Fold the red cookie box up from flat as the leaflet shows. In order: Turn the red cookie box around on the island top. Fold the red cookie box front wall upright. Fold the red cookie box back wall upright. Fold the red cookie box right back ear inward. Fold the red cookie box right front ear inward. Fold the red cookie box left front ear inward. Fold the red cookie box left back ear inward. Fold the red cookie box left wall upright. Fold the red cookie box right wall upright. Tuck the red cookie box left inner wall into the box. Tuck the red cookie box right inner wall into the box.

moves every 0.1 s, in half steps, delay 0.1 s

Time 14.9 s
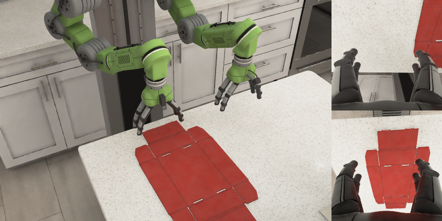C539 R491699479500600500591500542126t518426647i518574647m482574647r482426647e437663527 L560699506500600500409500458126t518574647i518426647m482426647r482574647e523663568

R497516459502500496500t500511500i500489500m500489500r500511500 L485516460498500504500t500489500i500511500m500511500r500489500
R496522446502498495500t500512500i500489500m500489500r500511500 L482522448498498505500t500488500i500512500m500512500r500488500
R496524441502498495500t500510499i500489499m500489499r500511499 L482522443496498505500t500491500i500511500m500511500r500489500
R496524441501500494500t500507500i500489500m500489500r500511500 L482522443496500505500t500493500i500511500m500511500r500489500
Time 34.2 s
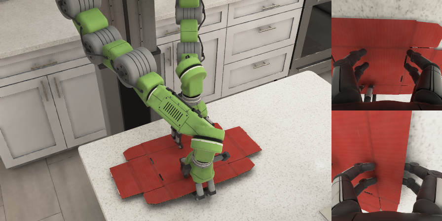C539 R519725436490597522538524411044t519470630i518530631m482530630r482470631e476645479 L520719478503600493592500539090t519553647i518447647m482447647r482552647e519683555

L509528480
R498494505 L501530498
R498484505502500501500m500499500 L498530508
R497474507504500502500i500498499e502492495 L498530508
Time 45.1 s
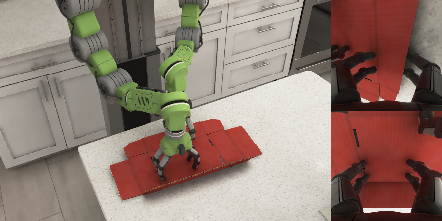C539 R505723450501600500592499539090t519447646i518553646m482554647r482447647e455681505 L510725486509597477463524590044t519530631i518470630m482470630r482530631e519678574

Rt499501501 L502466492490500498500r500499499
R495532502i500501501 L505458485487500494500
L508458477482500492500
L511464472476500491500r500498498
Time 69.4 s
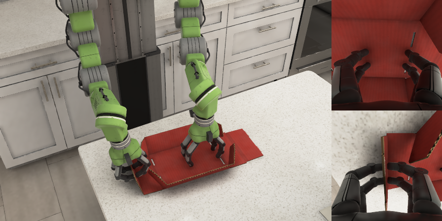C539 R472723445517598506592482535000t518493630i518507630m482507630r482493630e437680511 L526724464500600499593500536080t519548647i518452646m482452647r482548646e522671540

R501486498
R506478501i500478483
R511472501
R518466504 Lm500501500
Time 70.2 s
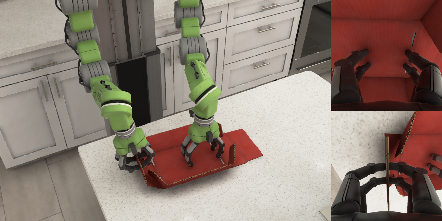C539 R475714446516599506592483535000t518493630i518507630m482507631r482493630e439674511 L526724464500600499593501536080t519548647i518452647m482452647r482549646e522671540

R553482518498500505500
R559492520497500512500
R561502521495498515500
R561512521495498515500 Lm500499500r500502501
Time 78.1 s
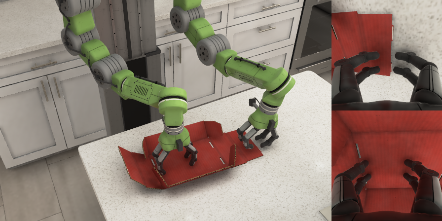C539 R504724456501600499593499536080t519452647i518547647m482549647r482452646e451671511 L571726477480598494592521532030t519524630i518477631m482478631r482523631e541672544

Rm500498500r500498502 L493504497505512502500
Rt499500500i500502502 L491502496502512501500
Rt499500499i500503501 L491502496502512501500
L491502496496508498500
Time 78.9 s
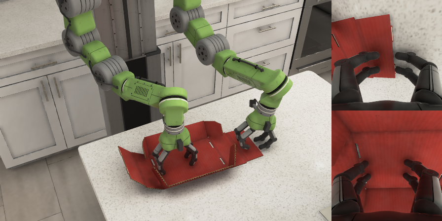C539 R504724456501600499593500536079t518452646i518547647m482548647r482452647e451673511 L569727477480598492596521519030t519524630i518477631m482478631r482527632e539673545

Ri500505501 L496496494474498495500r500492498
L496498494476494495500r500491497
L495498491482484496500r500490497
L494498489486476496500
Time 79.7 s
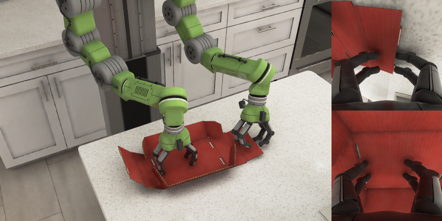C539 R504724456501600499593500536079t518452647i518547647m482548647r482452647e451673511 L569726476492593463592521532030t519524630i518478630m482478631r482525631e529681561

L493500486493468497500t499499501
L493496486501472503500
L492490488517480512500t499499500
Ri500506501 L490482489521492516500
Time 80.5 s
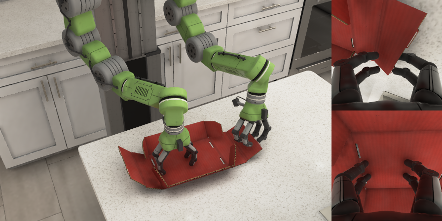C539 R504724456501600499593499536080t518452647i518547646m482548647r482452647e451673511 L567720473492594468579525556032t518525632i518477630m482477631r482520628e531676556

L478490501507522519500t501494497i500506498m500507498r500497501
Rr500499501 L479494503508524521500t500491496i500511495m500512495r500493499
Ri500508501 L483494503506526520500t500491496i500513494m500513494r500489496
L483502503506524520500t500491495i500514493m500514492r500486493
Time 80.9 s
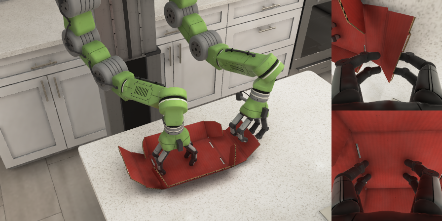C539 R504724456501600499593499536080t518452647i518548646m482548647r482452647e451673511 L562716474475593474583534545022t519520629i518482629m482483629r482518629e535672552

Rt500500499i500507500 L480520506507524523500t500494497i500509496m500509495r500490495
Rr500498500 L484526506506518520500t500498501i500502501m500502501r500496500
L494518504503508512500t500498502i500500503m500501503r500496501
Rr500498501 L497508503501502503500t500497500i500502501m500503501r500494499
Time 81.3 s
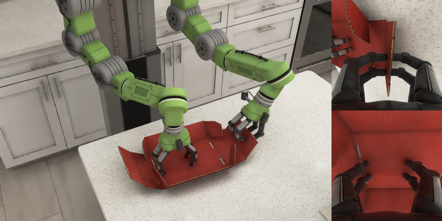C539 R504724456501600499593500536080t518452646i518548646m482548647r482452646e451673511 L558719476457589483583546532002t519511626i518493623m482493623r482510625e539669548

Ri500508501 L498502499t500495498i500505498m500506498r500492497
Rt500500501 Lt500494497i500507496m500508495r500490495
Lt500494497i500509495m500510494r500488494
Rr500497502 Lt500493496i500511493m500512492r500486492
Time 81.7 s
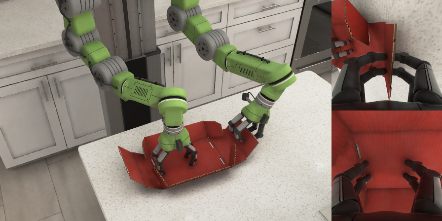C539 R504724456501600499593499536080t518452646i518548646m482548647r482452646e451673511 L558719477456588484582547531000t519509627i518493625m482493626r482509626e540669548

Rm500499500
hold
L495496496
Rt501499500 L487482494
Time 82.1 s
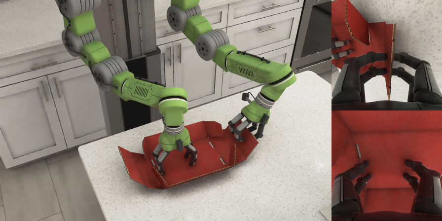C539 R504724456501600499593500536080t518452647i518548646m482548647r482453646e451673511 L558719477456588484582547531000t519509627i518493625m482493626r482509626e540669548

L476470489501500498500
Ri500508502 L465464484502500495500
L452462480503500493500
Rt499500500 L441468475504500491500m500513491
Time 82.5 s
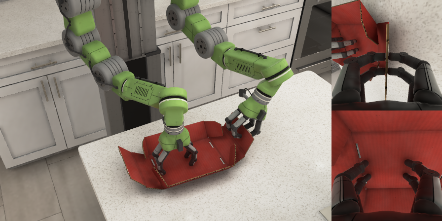C539 R504724456501600499593500536080t519452647i518548646m482548647r482452646e451673511 L554713475458589484583545532000t519508626i518493626m482493626r482509626e538667548

Ri500509501r500497501 L433480474504500491500
L427492471503500493500r500487493
L457502483503500499500t500495497
L514510504498500510500
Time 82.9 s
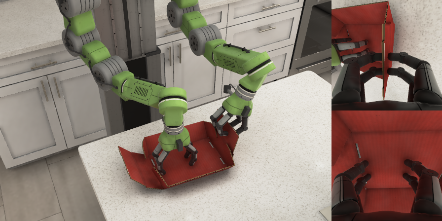C539 R504724456501600499593499536080t518452647i518547647m482548647r482452647e451673511 L541707471464592486586538533000t519508626i518493626m482493626r482509626e532664547

L555518519494500517500
L570532525493500521500i500512492
Rr500495501 L555532519493500521500t500497499i500506497m500507496r500493497
Ri500508500 L525520507494500517500t500500499i500501500m500501500r500499500
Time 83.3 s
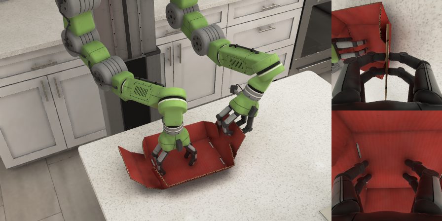C539 R503724455501600499593499536081t518452647i518548647m482548647r482453647e451673511 L547708473457589484583546532000t519508626i518493626m482493626r482509626e537665548

L499516497496500514500t500501500i500499500m500499500r500501500
L485528493498500510500t500502500i500498500m500498500
L480538491498500508500t500503500i500497500m500497500r500502500
L477532487498500505500t500503500i500497500m500497500r500503500
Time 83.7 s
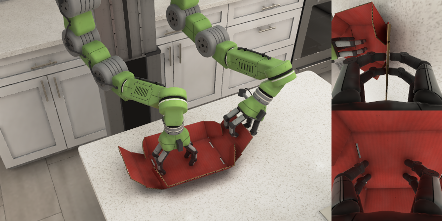C539 R504724456501600499593499536080t518452647i518548647m482548647r482452646e451673511 L551712475446582480577557529001t519509626i518493626m482493626r482509626e539666548

Rr500495501 L468512483498500499500t500509502i500490502m500490502r500511502
L455488479502500492500t500510504i500488504m500488504r500513504
L447476476506500487500t500510505r500514504
Rt501501499 L443484476507500485500t500507504i500493502m500493502r500511503
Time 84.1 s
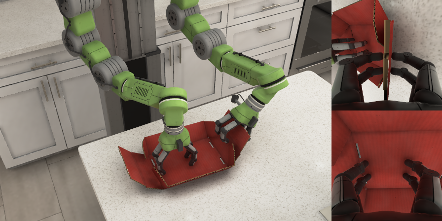C539 R504724456501600499593500536080t518452647i518548646m482548647r482452646e451673511 L545716472445581480576559529013t519516627i518486627m482486627r482516627e536668548

Ri500509501 L443498476507500484500t499505503i500497502m500497501r500505502
L444510474506500481500i500498501m500498501r500498500
Rr500495501 L456514480505500485500t499500500
Rt499499501 L475510487503498493500t500497499
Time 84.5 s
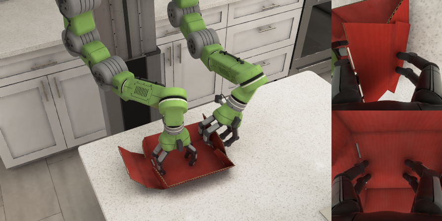C539 R504724456501600499593500536079t519453646i518548646m482548647r482452646e451673511 L534714468456588484582547531033t519527632i518478630m482478630r482528631e531668547

Lt500501500i500506498m500506498r500493498
L494504493499500502500r500494498
Ri500510501 Lm500505498
hold
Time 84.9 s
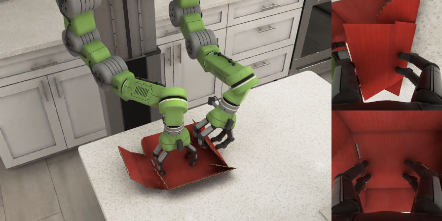C539 R504724456501600499593499536080t518452647i518547646m482548647r482452646e451673511 L530715467461591486585541533033t518529632i518480630m482480630r482527631e529668547

hold
Ri500511501
Lt500499500
L503498497
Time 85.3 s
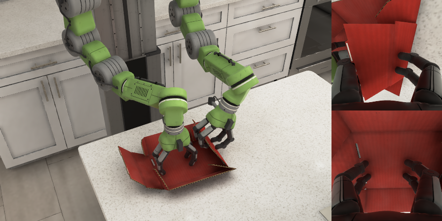C539 R504724456501600499593499536080t518452647i518547647m482548647r482452646e451673511 L530715466461591485585542533031t518530632i518483629m482483628r482527630e529668547

Rt501500499 L532474502502500496500
Ri500511500 L560448508505500489500r500497499
L570434515507500484500r500501500
R496526505t500497500i500513499m500503500r500491501 L564432518509500480500t500502501i500498500m500498500r500505501
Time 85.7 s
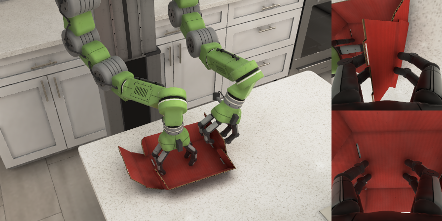C539 R504724455501600499593499536080t519452646i518548647m482548647r482453646e451673511 L534711467463592486586540533030t518529632i518483628m482483628r482523630e531665546

R496496505t499496500i500515499m500504500r500488501 L549426513510502478500t500503503i500497500m500497500r500506501
R494460504m500504500r500487501e499494502 L525424507510502478500t500503503i500496500m500496500r500505500e499456482
R490416498i500500499r500493500e502494496 L480438495510500478500r500503500e486472478
R480394495501500498500t500505500i500497500m500497500r500499499 L439462485511500476500t500501500i500493501m500493501r500503500
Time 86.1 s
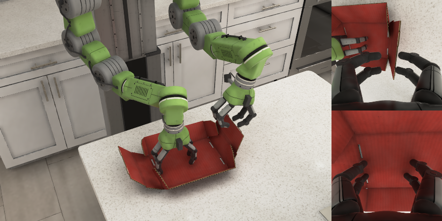C539 R503720456500600500593500536097t518449646i518561646m482551647r482443648e451672511 L547694470479597492591523535035t518531635i518481629m482481628r482528630e532655544

R457398489504500491500t500511496i500490501m500491497r500508499 L419490480509500476500t500505505i500484509m500484509r500508508
R432414480508500482500t500512495i500486501m500488494r500509500 L419512480508500477500t500511511i500479516m500480516r500513515
R413440469512500473500t500506497i500487501m500487489r500511500e449454496 L435538483507500485500t500518511i500482515m500482515r500513514
R401458461514500469500t500504496i500488497m500488487r500511496e445468495 L453556487504500491500t500512506i500489508m500489508r500509508
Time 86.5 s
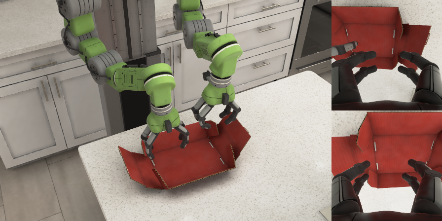C539 R495700453508600502593492536079t518458643i518553647m482543644r482448647e447664510 L532691466496600499593504536055t518537640i518466637m482466637r482537638e524653539

R396478459513500466500t500505492i500488490m500496493r500511493 L475568493t500504502i500493504m500493504r500506504
R397494462512500468500t500505493i500488485m500497494r500512487 L492576498t500501501
R413512469511500472500i500490487m500498497r500511487 L501576503t500498499i500497501m500497501r500502501
R435532479509500476500i500497493m500498498r500504493 L500576504t500500499
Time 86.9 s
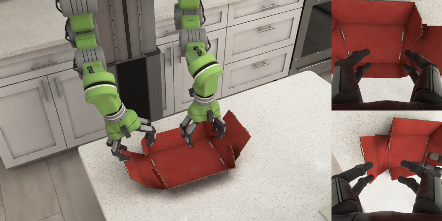C539 R474694444532594512588466534055t518465636i518536638m482533633r482462640e436660508 L526705464500600502593499536079t518548647i518453646m482453646r482548647e521661538

R465542490508500482500i500498497r500503495 L501568503
R489542499506500487500t500501499r500501498 L501556503
R501526503t500502496 L501544503
R501508503t500503498i500498499m500498499r500501499 L501536503
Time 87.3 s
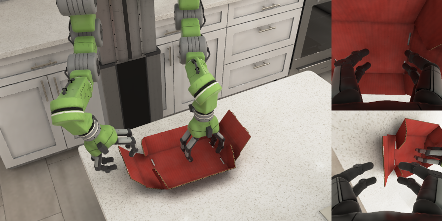C539 R465701441545587518582451532050t518465635i518532631m482531631r482468632e431663506 L526718464500600502593500536079t518548646i518452647m482452647r482548647e521669539

Rt500503499i500495498m500495498r500505498 L501528503
Rt500501500i500499500m500499500r500501500 L500526504
Rt500501499i500501501m500501501r500499501
Rt500500498m500503501 L502526505r500499501
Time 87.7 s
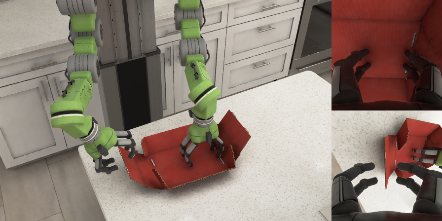C539 R465703442547587518581450531044t518469632i518528629m482528630r482472629e431664506 L526724464500600500593500536079t518548646i518452646m482453646r482549646e521672540

Li500499501
Ri500501500r500499500 Lm500499501r500498501
R506504501501500498500
R525526507504502491500
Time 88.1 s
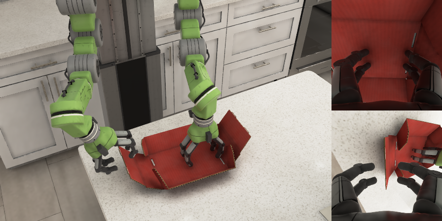C539 R465703442547587518581450531046t518469630i518531631m482531631r482469631e431664506 L526724464500600499593500536079t518548646i518452646m482453646r482549646e521672540

R546552514507502484500t500502500i500497500m500497500r500503500 Lt501501500m500499501
R552560515506500483500t500503500i500498499m500498499r500502499 Li500499502r500498502
R548554515503500488500t500506499i500493498m500493498r500507498 Lr500497502
R540548514502500492500t500505500i500496500m500496500r500504500
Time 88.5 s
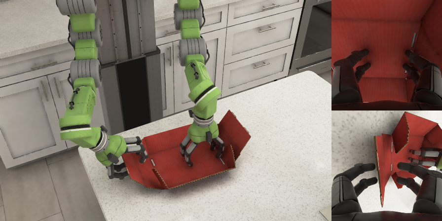C539 R474713445555581521575441529042t518471630i518529630m482529630r482471630e432670507 L526724464500600499593501536080t519548646i518452646m482452647r482549646e522672540

R536538512t500504501i500496501m500496501r500504501 Lm500498501
R531510510i500497501m500497501r500503501 Lt499500500i500499501
R529484509498502504500t500502500
R534474511498502508500t500502498i500493497m500493497r500507497
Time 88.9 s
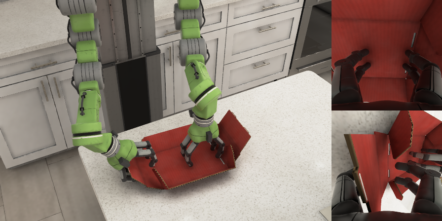C539 R481718448557579521574439529032t518476631i518524630m482524630r482476631e433675510 L526724464500600499593501536080t519548646i518452647m482452647r482548646e522672540

R543478513497500512500t500505497i500489495m500489495r500512495
R550484516496500514500t500505497m500489495 Lm500498500
R556490517493500515500t500499502i500504503m500504503r500497502
R558502518492500518500i500509505m500509505r500495503
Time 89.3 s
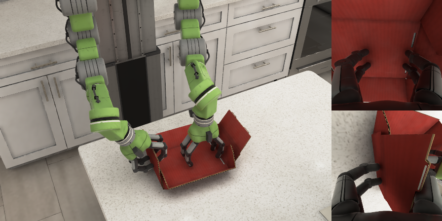C539 R490714451549585518580447530018t518481628i518514626m482514626r482482628e436673512 L526724464500600499593501536080t518548646i518452647m482452647r482548646e522672540

R488502492502500496500i500510505m500510505r500494503 L503502499500500500500
Ri500507502m500504501r500496502
R481504494i500502500r500499500 L499502497m500500499r500498501
R498504504503500499500 Li500500499
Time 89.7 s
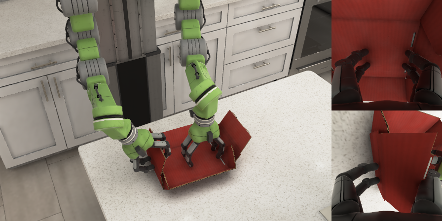C539 R490714451549585518580448530032t518476631i518525632m482524631r482476631e436673512 L527724463500600499593501536081t518548646i518451647m482451647r482547647e522672540

Ri500499499r500502499 Li500500499
Ri500498499m500499499 Lm500501500r500498500
R501502503t501502499
R516504507498500505500i500498500 L500508504
